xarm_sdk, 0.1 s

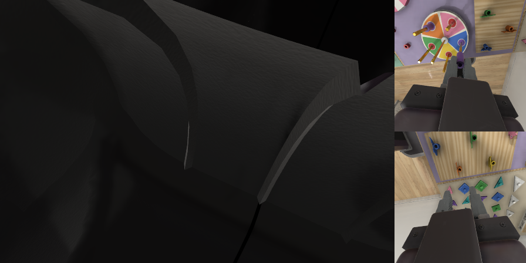R 339 -251 971, 0 0 -100, 100 0 0, 38. L 325 -68 984, 0 0 -100, -33 -94 0, 16. Base. Camera 149 109 1469, 49 -16 -86, -31 -95 0
right.set_servo_cartesian([339.0, -251.4, 971.1, -179.9, -0.1, 90.3])
right.set_gripper_position(343)
left.set_servo_cartesian([324.8, -67.8, 983.9, -179.9, 0.1, -19.1])
left.set_gripper_position(144)
base.move(0.0, 0.0, 0.0)

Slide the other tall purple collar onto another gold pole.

right.set_servo_cartesian([338.8, -251.4, 971.2, -179.9, -0.1, 90.3])
left.set_servo_cartesian([325.4, -67.7, 980.3, -179.9, 0.0, -19.1])
left.set_gripper_position(0)
base.move(0.1, 0.0, 0.0)
